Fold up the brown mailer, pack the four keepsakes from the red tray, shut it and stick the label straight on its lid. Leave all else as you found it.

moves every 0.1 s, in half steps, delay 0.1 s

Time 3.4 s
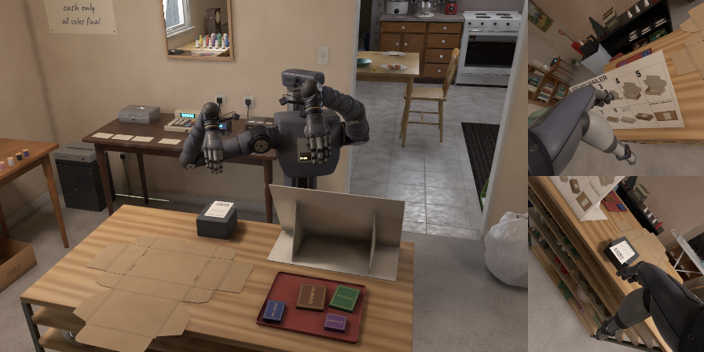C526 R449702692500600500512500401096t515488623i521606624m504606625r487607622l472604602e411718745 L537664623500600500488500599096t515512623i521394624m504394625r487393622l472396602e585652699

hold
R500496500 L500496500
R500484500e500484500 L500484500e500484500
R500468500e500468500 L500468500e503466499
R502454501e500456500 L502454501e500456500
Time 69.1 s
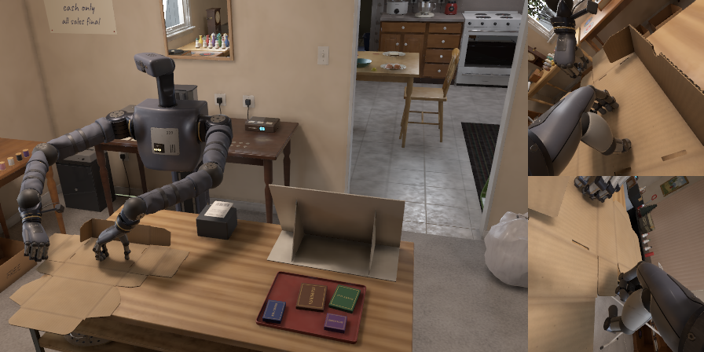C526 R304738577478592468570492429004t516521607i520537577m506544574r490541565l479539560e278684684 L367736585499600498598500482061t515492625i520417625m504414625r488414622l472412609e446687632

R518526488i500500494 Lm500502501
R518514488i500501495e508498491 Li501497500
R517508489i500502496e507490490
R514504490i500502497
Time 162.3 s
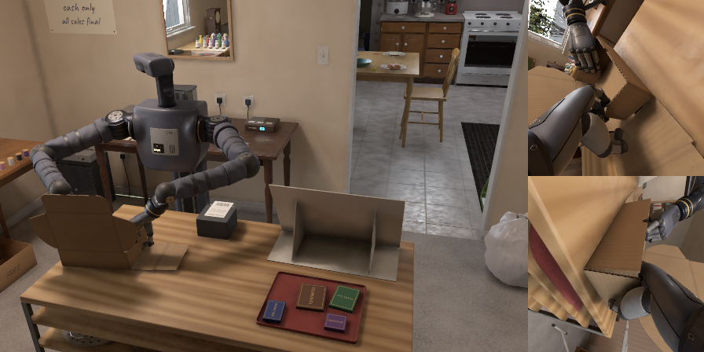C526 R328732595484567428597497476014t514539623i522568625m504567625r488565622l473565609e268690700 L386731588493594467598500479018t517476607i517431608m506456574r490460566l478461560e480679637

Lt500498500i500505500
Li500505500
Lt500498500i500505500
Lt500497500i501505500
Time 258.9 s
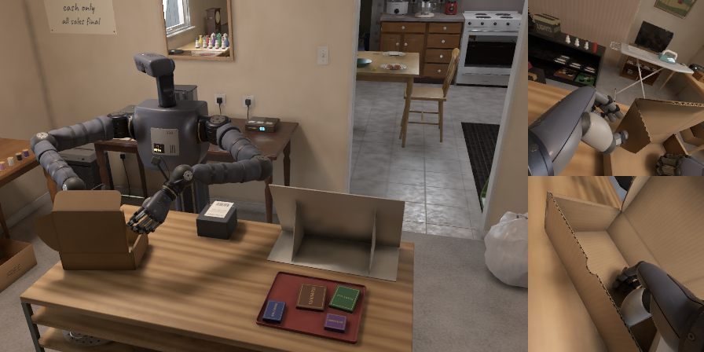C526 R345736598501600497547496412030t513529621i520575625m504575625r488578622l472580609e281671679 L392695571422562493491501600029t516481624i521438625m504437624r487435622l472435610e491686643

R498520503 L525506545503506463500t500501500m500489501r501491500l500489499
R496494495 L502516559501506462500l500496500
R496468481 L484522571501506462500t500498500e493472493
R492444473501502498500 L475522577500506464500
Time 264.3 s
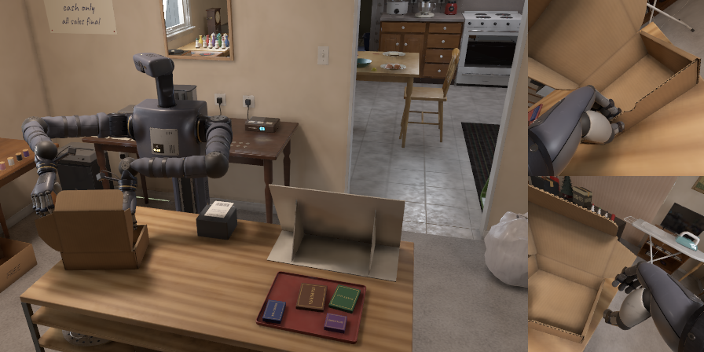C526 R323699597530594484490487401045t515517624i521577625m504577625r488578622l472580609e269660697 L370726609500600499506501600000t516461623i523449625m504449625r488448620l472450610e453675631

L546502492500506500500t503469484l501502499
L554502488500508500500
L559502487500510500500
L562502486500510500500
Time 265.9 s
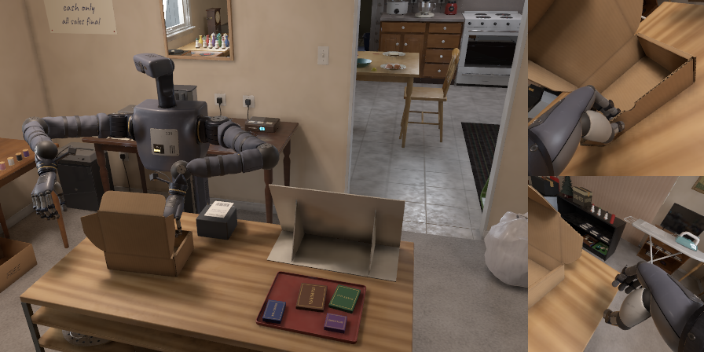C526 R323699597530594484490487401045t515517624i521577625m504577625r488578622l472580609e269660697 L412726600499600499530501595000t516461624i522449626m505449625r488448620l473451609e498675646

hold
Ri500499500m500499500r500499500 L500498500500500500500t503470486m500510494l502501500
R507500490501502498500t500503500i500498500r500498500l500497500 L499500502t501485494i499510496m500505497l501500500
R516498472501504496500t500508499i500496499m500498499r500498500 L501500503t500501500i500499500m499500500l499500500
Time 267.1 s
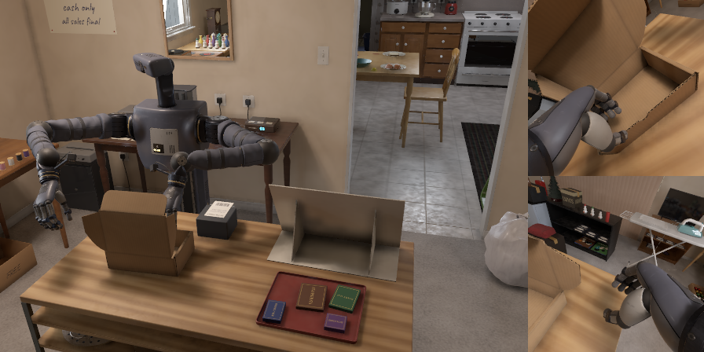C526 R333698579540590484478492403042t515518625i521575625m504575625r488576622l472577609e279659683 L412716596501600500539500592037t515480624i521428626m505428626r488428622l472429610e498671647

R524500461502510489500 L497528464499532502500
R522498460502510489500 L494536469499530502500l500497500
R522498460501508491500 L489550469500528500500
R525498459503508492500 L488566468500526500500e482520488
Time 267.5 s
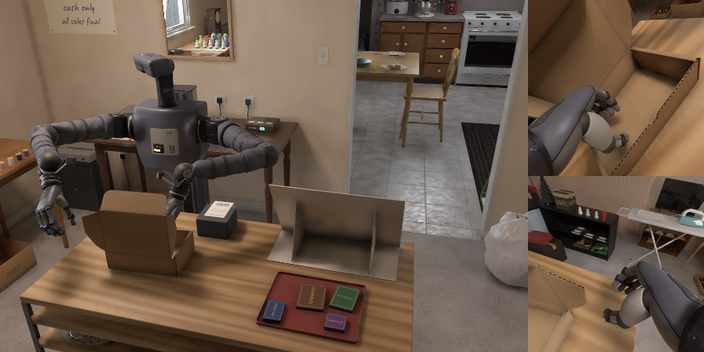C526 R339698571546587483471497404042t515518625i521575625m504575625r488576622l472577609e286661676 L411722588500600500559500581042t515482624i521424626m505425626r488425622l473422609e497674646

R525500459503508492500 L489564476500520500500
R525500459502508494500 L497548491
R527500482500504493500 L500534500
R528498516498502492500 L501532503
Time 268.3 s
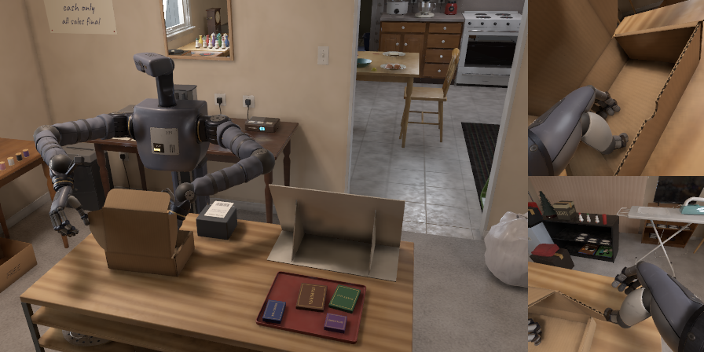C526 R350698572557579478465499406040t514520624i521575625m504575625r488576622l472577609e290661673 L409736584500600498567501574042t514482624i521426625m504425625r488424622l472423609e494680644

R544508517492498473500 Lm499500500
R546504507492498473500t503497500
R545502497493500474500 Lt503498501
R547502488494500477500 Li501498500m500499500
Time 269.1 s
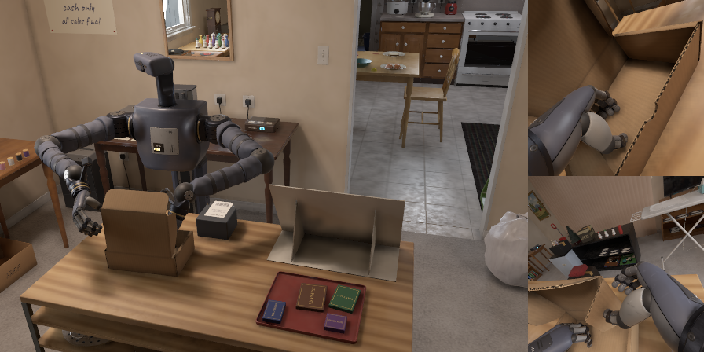C526 R368697573580553471466500406043t515517625i521575625m504575625r488576622l472577609e288672673 L409736584500600499568500574042t513482624i521425625m504425625r488424622l472423609e493680644

Rt503499500 Lt502491499i500504500m500502500
hold
Rt501501500
Rm500499500r500499500 Lt502492500
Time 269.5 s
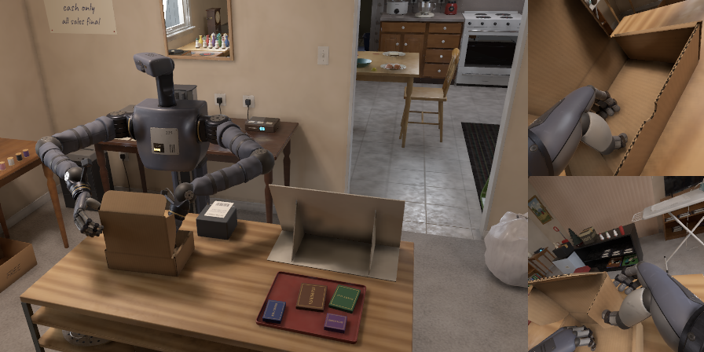C526 R369697572581551470466500406045t517516625i521575625m504575625r488576622l472577609e289673672 L409736585500600499568501574041t513482623i521425625m504426625r488424622l472423609e493680644

R511508491501500498500t499506500i500496500m500495500r500494500l500496500 Lt502493500
R527512489499500494500
R533516479497502491500t499506500i500496500m500495500r500494500l500496500 Lt502494500i500503500
R529516464496502488500t500505500i500496500m500495500r500497500l500495500 Lt502495500
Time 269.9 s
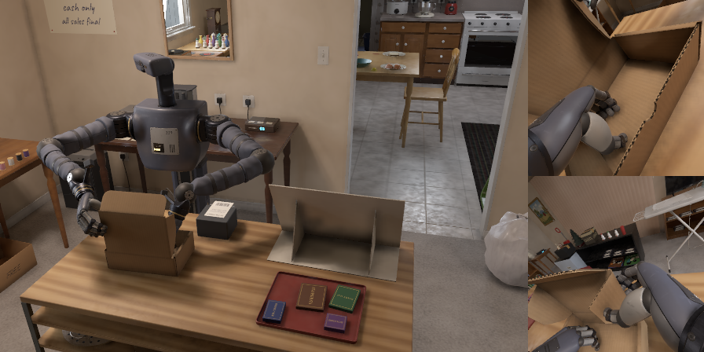C526 R372697572582549470466500406036t515520625i521572625m504571625r488571622l472574609e291674671 L409736585500600499567501574041t513482623i521425625m504427625r488424622l472423609e493680644

R521516458498500489500t500499500i500496500m500495500r500500499
R512514460497500491500i500496500m500495500l500495500 Lm500499500
R504512469497502493500i500496500m500495500r500502500l500495500
R501510477i500496500m500495500l500494500
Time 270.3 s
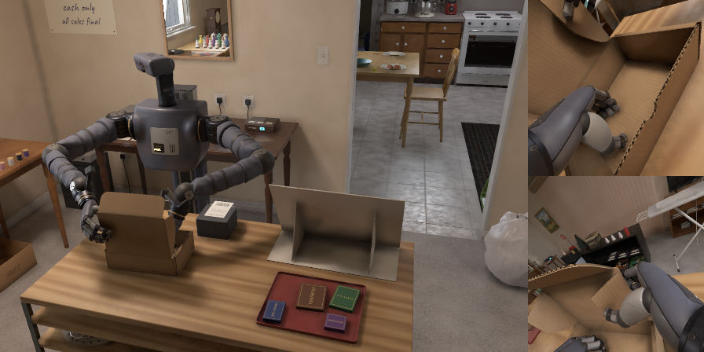C526 R376699565585541468466499406031t515520625i521567625m504565625r488570621l472568609e296679668 L409736585500600499568501574041t513482623i520425625m504427625r488424622l472423609e493680644

R498508482i500496500m500495500l500494500
Ri500496500m500495500l500494500
R499506490i500496500m500495500l500494500 Lt503494500
Ri500496500m500494500l501494500 Lm500501500
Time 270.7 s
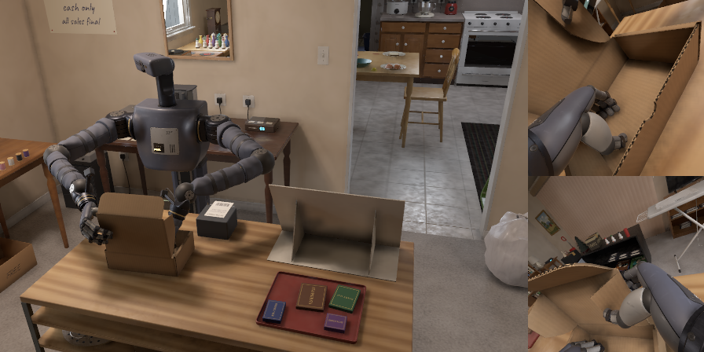C526 R376699564585541468465499406026t515519625i521562625m504558626r488571622l472560610e298680667 L409736585500600499568501574041t513482623i520425625m504426625r488424622l472423609e493680644

Ri500496500m500494500l501494500
Ri500495500m500495500
Ri500495500
Ri500495500
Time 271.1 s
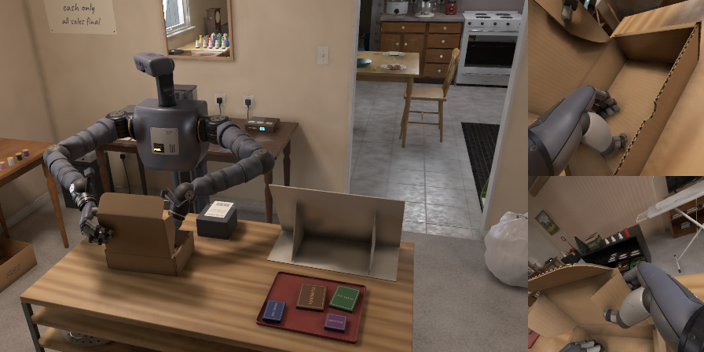C526 R376699564585541468465499406020t515519625i521556625m504551626r488571622l473553610e298680667 L409736585500600499568501574041t513482623i520425625m504427625r488424622l472423609e494680644

Ri500495500
R501510488t501519497i500494498m500496498r500498500l500496500
R501512484t502532491i499489494m501493496r500497499 Lt502495500m500499500
Rt503537487i499486492m501491495r500495499
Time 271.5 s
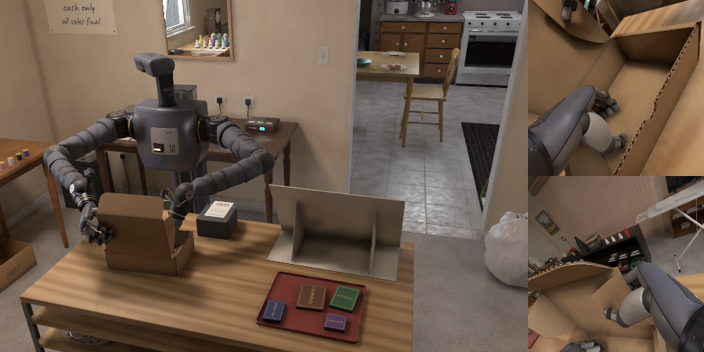C526 R376699563585541468465499406007t516527624i521549624m504549625r488570622l472551610e298680667 L409736585499600499568501574041t513482623i520425625m504427625r488424622l472423609e494680644

R499508487t502528489i499486492m501491495
Rt503529489i500481491m501487494r500497500
Rr500498500 Lt503494500
Rt502527490m501489495r500498500 Lt503493500m500501500
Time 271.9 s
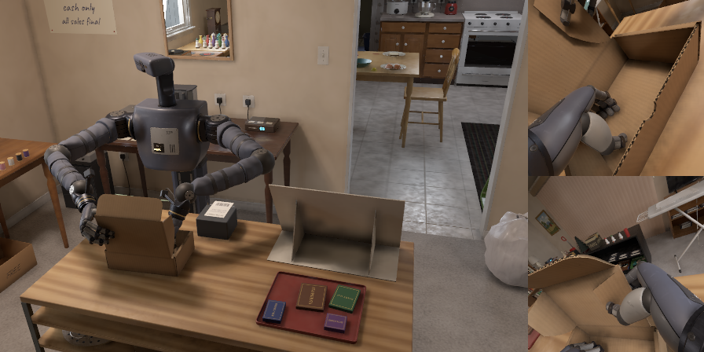C526 R376700563585541468465499406003t516530623i519550624m504548625r488565621l473549610e298679666 L409736585499600499568501574041t513482623i520425625m504426625r488424622l472423609e494680644

R496504502503500502500t500514496i500492496m500495497r500499500 Li501504500
R489498519504500508500t499501499i498500499m500501499r500501500e473480516
R472494532506500513500t500499500i498503500m501502500r500503500l500502500e461474522
R447492537506500513500t500499499i498504500m501503499r500505500l501501499e449470533 Le501514503
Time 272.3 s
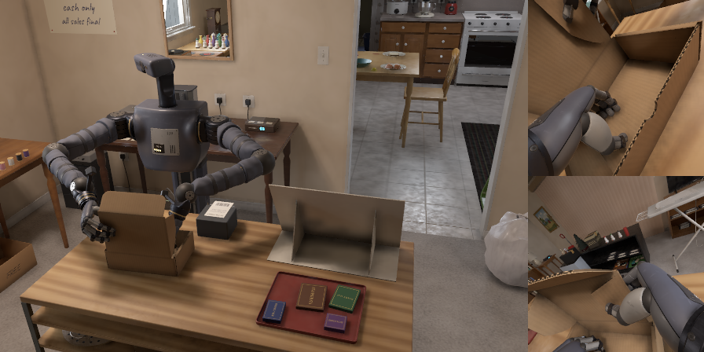C526 R375699566584544469465499406007t515528624i519549624m503550625r488564621l472551610e296678667 L409736584499600499568502574041t514482623i521425625m504427625r488424622l472423609e494680644

R435486533508500517500t500498499i498505500m501504499r500505500l499502500e451452534 Lt502494501i500503500e501516503
R432482522513500528500t500494500i499513501m500508499r500509500l499513500 Lt502495500m500499500
R434476523509494533500t500485501i500519501m500521500r500513501l500521500 L503532502i500502500
R435478536502484530500i500521501m500522500r500514501l500520500 L502508501t502495500
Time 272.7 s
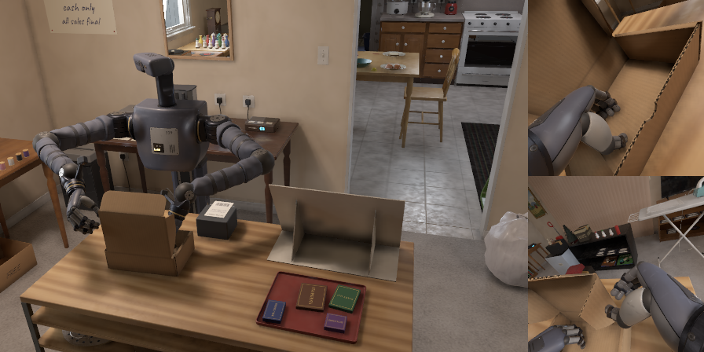C526 R361695574575559471465499406021t515523623i517560625m504559625r488573621l472560610e287669674 L409736584500600499567501574041t513482623i521425625m504427625r488424622l472423609e494681644

R428486550497478527500t500494500i503514500 L499478502
R422488559495478526500t500501500m500506500r500502500l500509499 L497448501e503472499
R422490563495478526500r500497500 L506426513496496502500t500503501i500499500m500499500e514466507
R421498565495478526500r500494500e471498533 L521428533495490504500t500504501i500498500e535470523
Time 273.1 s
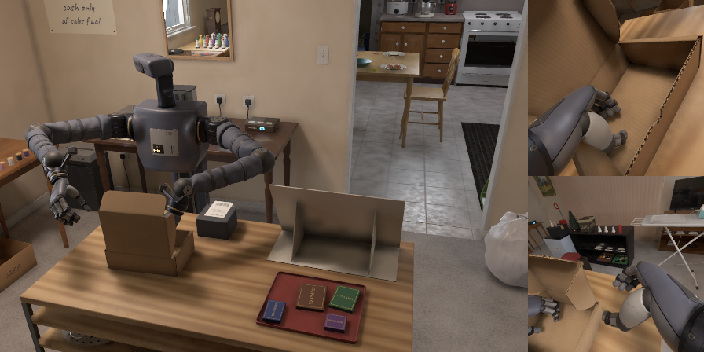C526 R345693585566573480480491402048t515515624i520578625m504578625r488584622l472579610e276663685 L408729584500600500567500574036t515478623i521427625m504426625r488424622l472423609e494678644

R420504562495476526500r500496500e456506567 L532434545492486504500
R420506559493476524500 L532436550491484506500
R416508557494478523500 L526442555490482508500
R418508558496478524500 L523450566493484507500
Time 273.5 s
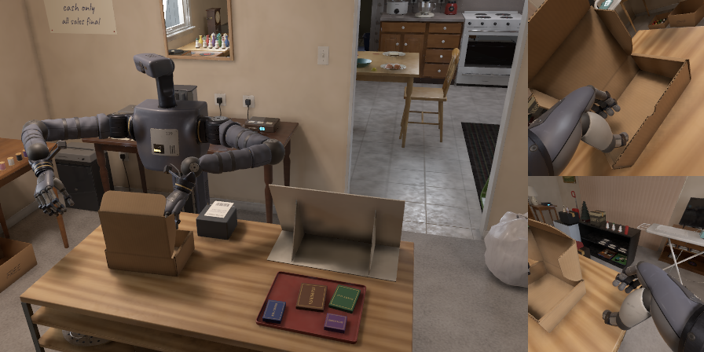C526 R328694598554583487498485401048t515515624i520578625m504578625r488579622l472581609e267664699 L415715594496600493559508581041t515481624i521425625m504425625r488424622l472423609e503672650

R420506559495478526500 L522458572494486506500
R421504560495476526500 L521470574495490504500
R418504558495476526500e481504557 L516482556499494502500
R415504556495478526500e484500557 L507494526500498500500
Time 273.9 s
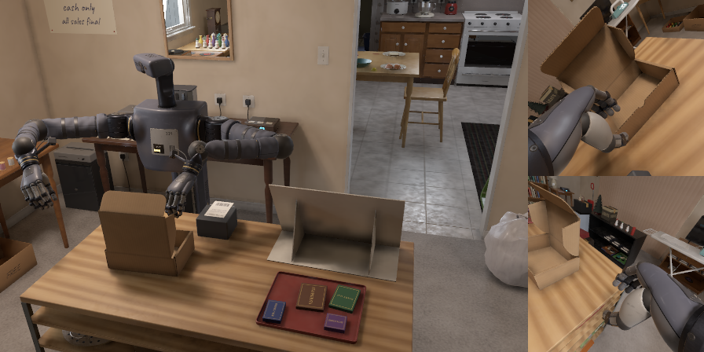C526 R310695612540591491517483403048t515515624i520578625m504578625r488579622l472581609e261667713 L419706609493599487551515585041t515481624i521425625m504425625r488424622l472423609e512671659

R416506554495478526500 L499500504
R418506554496478524500
R420506555496478524500
R422504559495478526500
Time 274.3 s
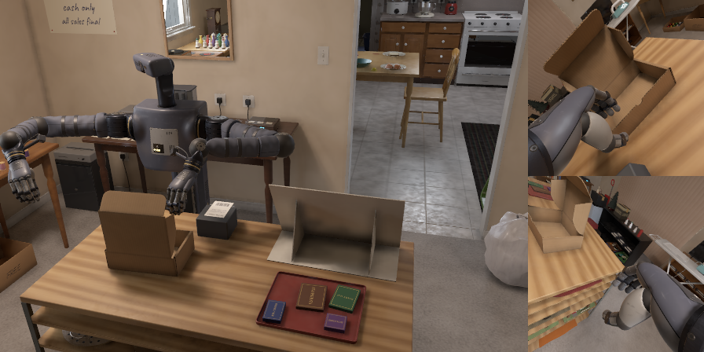C526 R291696624524597493535484408048t515515624i520578625m504578625r488579622l472581609e258668724 L419706610493599488550514585041t515481624i521425625m504425625r488424622l472423609e513670660

R424506560495478526500
R422506559495478526500
R442506543498484518500
R475502519
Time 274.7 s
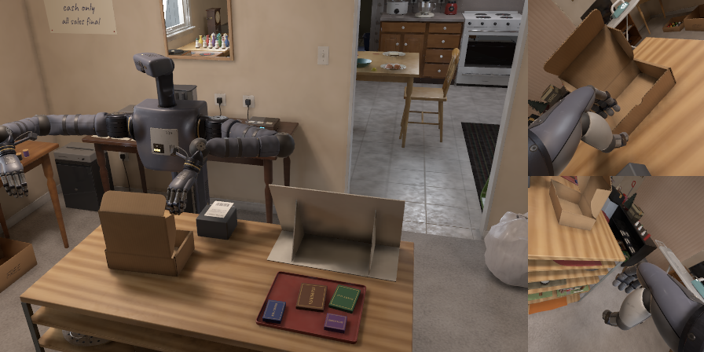C526 R274697636507599491552488415048t515515624i520578625m504578625r488579622l472581609e257670735 L419706610493599488550514585041t515481624i521425625m504425625r488424622l472423609e513670660

R496502502501498503500
hold
hold
R500496500 L499496502
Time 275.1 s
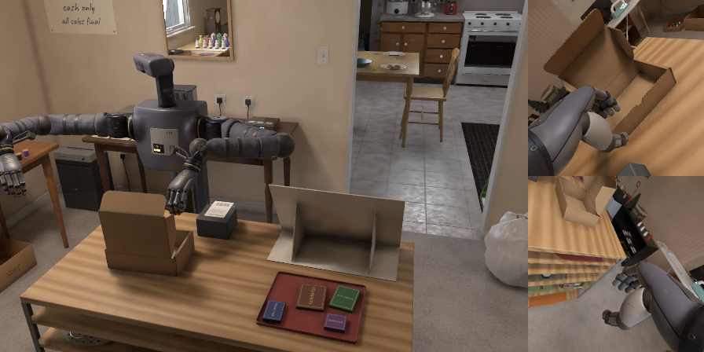C526 R273698637505599491554490416048t515515624i520578625m504578625r488579622l472581609e257670737 L419706610493599488550514585041t515481624i521425625m504425625r488424622l472423609e513670660

R499486502e500484500 L499488502e500486500
R500474500e501470503 L500476500e500472500
R502464501e501460503 L502464501e500460500
R502456501e500454500 L502454501e500454500
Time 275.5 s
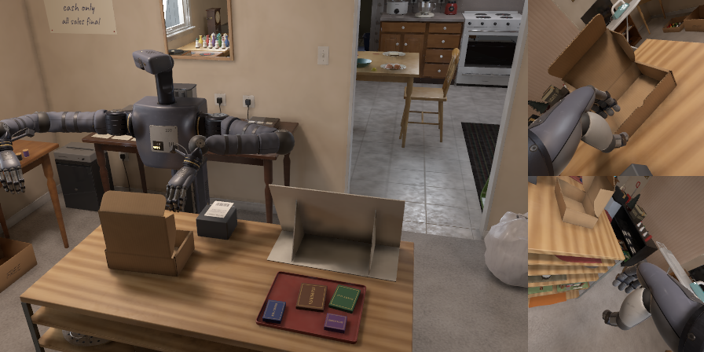C526 R273694637505599491554490416048t515515624i520578625m504578625r488579622l472581609e257667737 L419702610493599488550514585041t515481624i521425625m504425625r488424622l472423609e513667660

R500446500e501450498 L500444500e498450499
R500446500e499454497 L500448500e498454499
R500450500e501456498 L500452500e498456499
R500458500e500458500 L500460500e500458500
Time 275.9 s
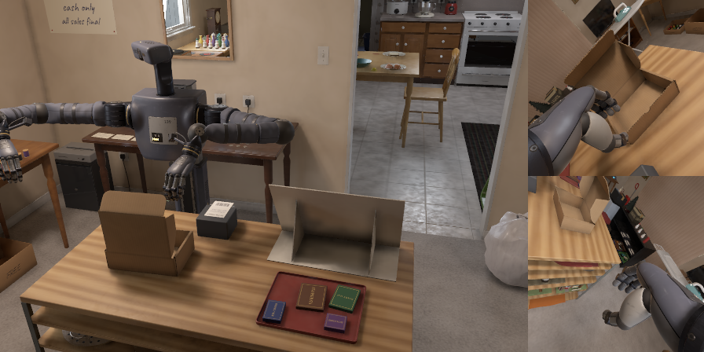C526 R273682637505599491554490416048t515515624i520578625m504578625r488579622l472581609e257657737 L419691610493599488550514585041t515481624i521425625m504425625r488424622l472423609e513657660

R500460500e500462500 L500460500e500460500
R500464500e500464500 L500462500e500462500
R500464500e500464500 L500462500e500464500
R500464500e500464500 L500464500e500464500
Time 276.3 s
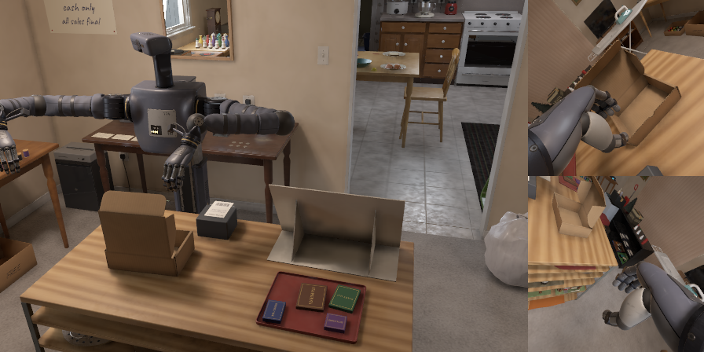C526 R273674637505599491554490416048t515515624i520578625m504578625r488579622l472581609e257648737 L419683610493599488550514585041t515481624i521425625m504425625r488424622l472423609e513648660

R500466500e500464500 L500466500e500464500
R500464500e500464500 L500464500e500464500
R502466501e500466500 L502466501e500466500
R502462501e500464500 L502464501e500464500
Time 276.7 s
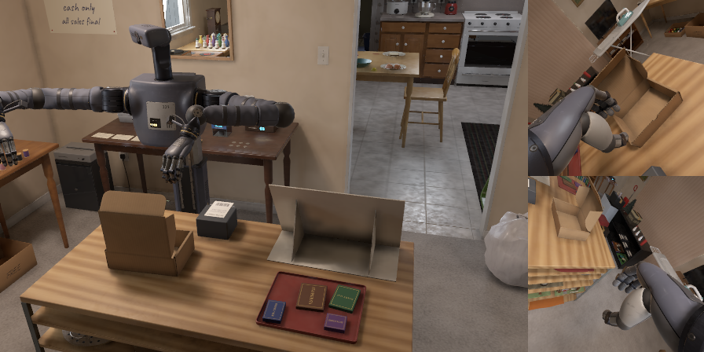C526 R273666637506599491554490416048t515515624i520578625m504578625r488579622l472581609e257640737 L419675610493599488550514585041t515481624i521425625m504425625r488424622l472423609e513640660

R500462500e500458500 L500462500e500460500
R500458500e500456500 L500458500e500456500
R500464500e501458503 L500464500e500458500
R500472500e501464503 L500474500e500466500
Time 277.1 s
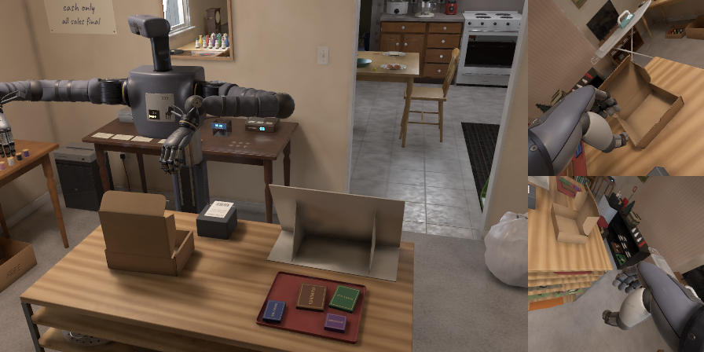C526 R273658637505599491554490416048t515515624i520578625m504578625r488579622l472581609e257632737 L419666610493599488550514585041t515481624i521425625m504425625r488424622l472423609e513632660

R500486500e501478503 L500486500e498478499
Le500494500
hold
R500498500
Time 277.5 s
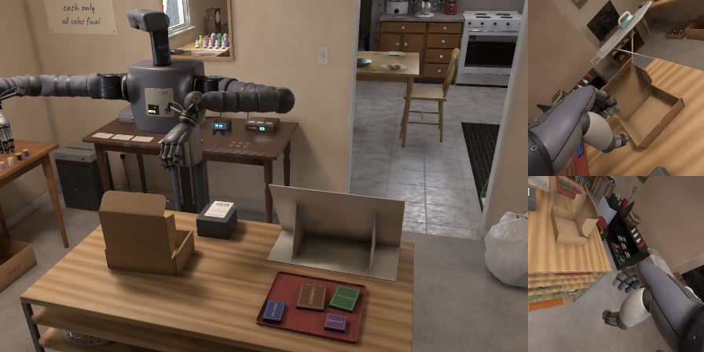C526 R273656637505599491554490416048t515515624i520578625m504578625r488579622l472581609e257627737 L419664610493599488550514585041t515481624i521425625m504425625r488424622l472423609e513627660

hold
hold
B500500503
B500500512
B500500525
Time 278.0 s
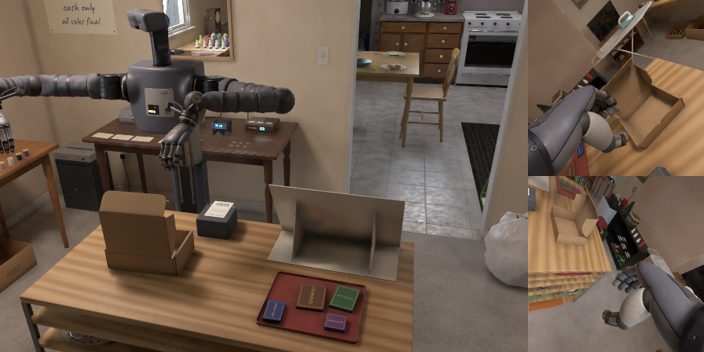C526 R273655637505599491554490416048t515515624i520578625m504578625r488579622l472581609e257627737 L420664610493599488550514585041t515481624i521425625m504425625r488424622l472423609e513627661

L504500501 B500500537
R504498498 B500500548
R506498499 B500500558
R504498498 B500500566
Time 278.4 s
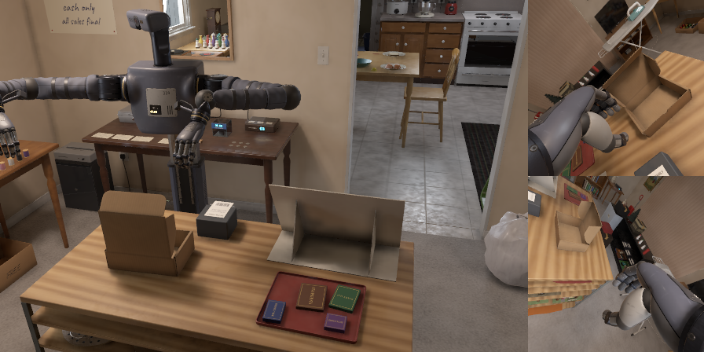C526 R284655625507599492562489422048t515515624i520578625m504578625r488579622l472581609e258627723 L433664613494599487541514590041t515481624i521425625m504425625r488424622l472423609e521627673

L502500501 B500500571
B500500575
R502500501 B500500578
B500500579
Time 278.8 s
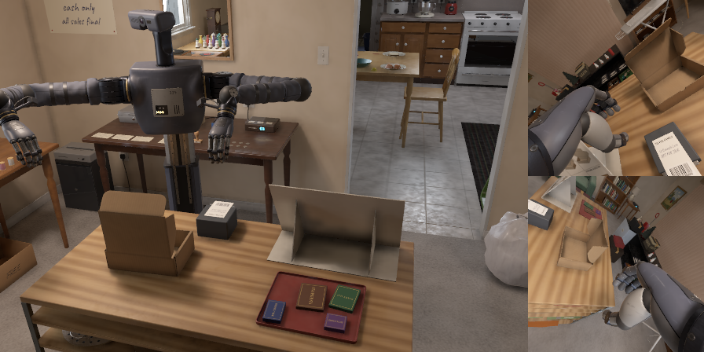C526 R311655603508599493577490437048t515515624i520578625m504578625r488579622l472581609e266627694 L459664623497599486522514597041t515481624i521425625m504425625r488424622l472423609e533627700

B500500577
B500500573
B500500567
B500500560
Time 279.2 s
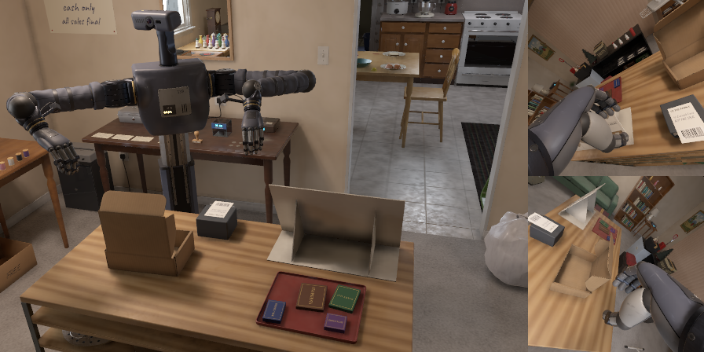C526 R345655587509599495589490456048t515515624i520578625m504578625r488579622l472581609e280627665 L485664640500599486499514599041t515481624i521425625m504425625r488424622l472423609e539627731

B500500551
R497500501 B500500540
B500500529
R494500501 L497498498 B500500517
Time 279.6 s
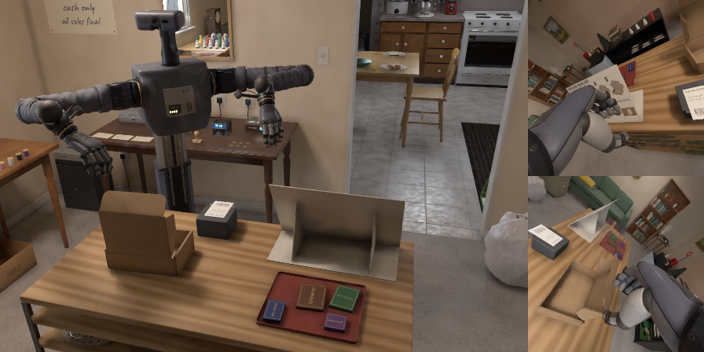C526 R370655581510599497595490470048t515515624i520578625m504578625r488579622l472581609e294627648 L500664655502599486484514598041t515481624i521425625m504425625r488424622l472423609e539627753

hold
R496500499 B500500501
L498500499 B500500501
B500500504
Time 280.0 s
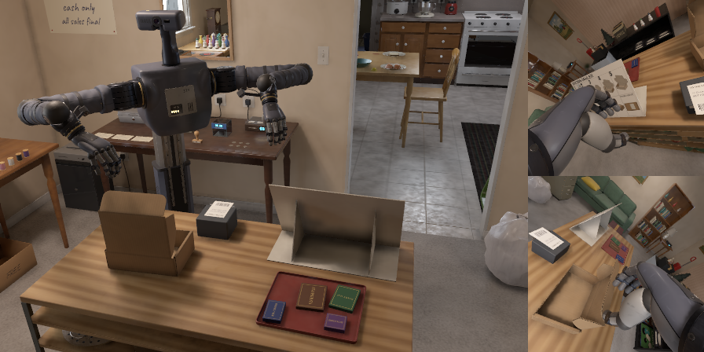C526 R375655580510599497596490473048t515515624i520578625m504578625r488579622l472581609e297627645 L502664658503599486481514597041t515481624i521425625m504425625r488424622l472423609e539627757

B500500506
B500500508
B500500509
B500500510
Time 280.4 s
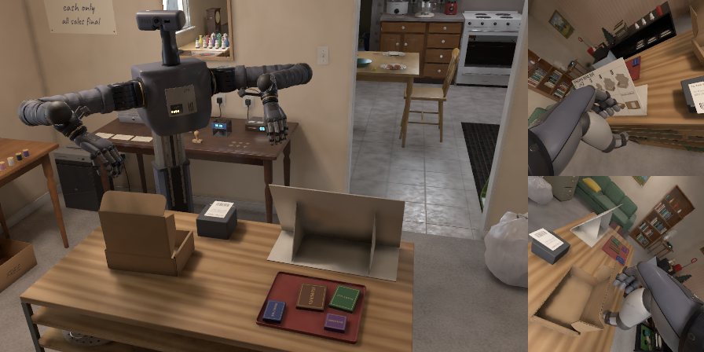C526 R377655580510599497596490475048t515515624i520578625m504578625r488579622l472581609e298627643 L503664660503599486479514597041t515481624i521425625m504425625r488424622l472423609e538627759

B500500511
B500500512
B500500514
B500500515
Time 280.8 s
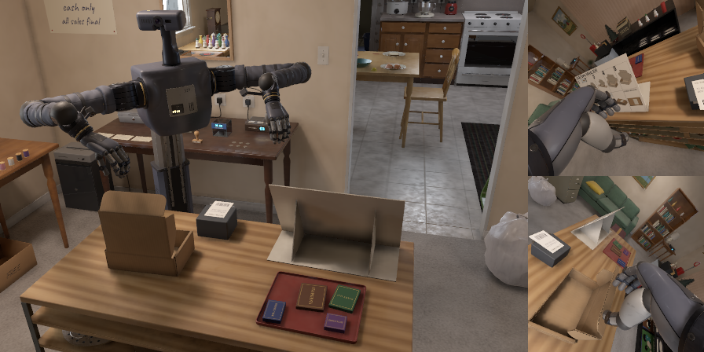C526 R382655579510599498597490478048t515515624i520578625m504578625r488579622l472581609e301627640 L506664663504599486476514596041t515481624i521425625m504425625r488424622l472423609e538627764

B500500516
B500500516
B500500517
B500500517
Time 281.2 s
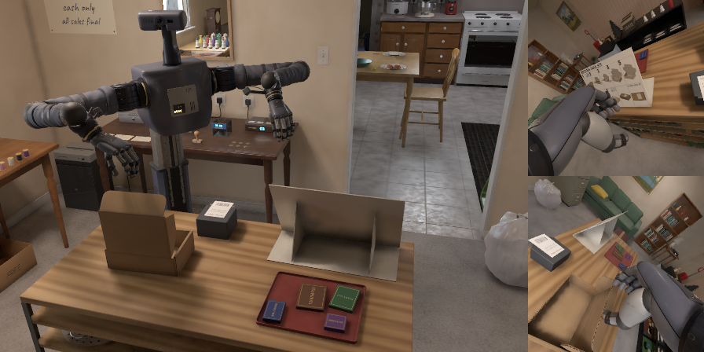C526 R390655579510599498598490482048t515515624i520578625m504578625r488579622l472581609e306627635 L510664668504599486472514595041t515481624i521425625m504425625r488424622l472423609e537627770

B500500517
B500500518
B500500518
B500500518
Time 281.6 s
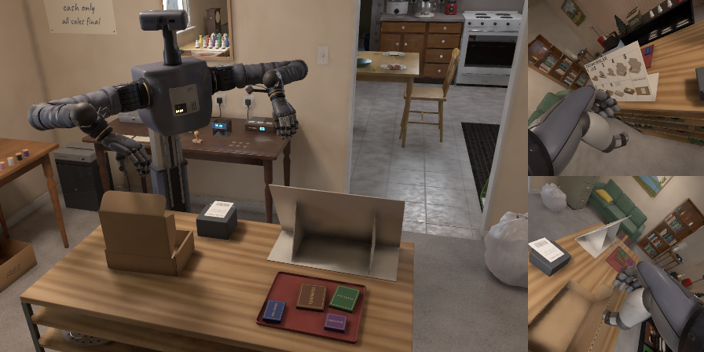C526 R398655579510599498599490487048t515515624i520578625m504578625r488579622l472581609e312627631 L513664674505599487467514593041t515481624i521425625m504425625r488424622l472423609e535627778

B500500518
B500500518
B500500517
B500500516
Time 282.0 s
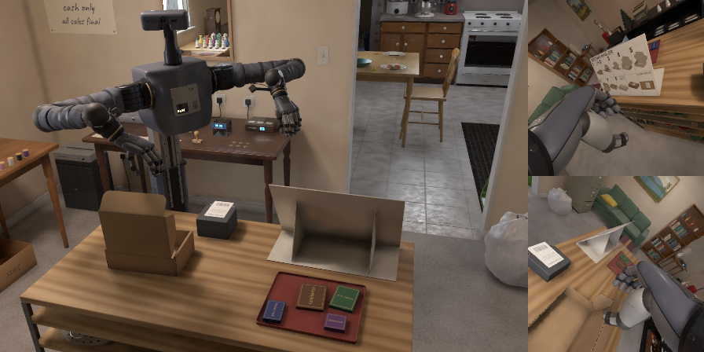C526 R407655579510599499599490493048t515515624i520578625m504578625r488579622l472581609e318627626 L517664680506599487462514591041t515481624i521425625m504425625r488424622l472423609e533627785

B500500515
B500500515
B500500514
B500500513
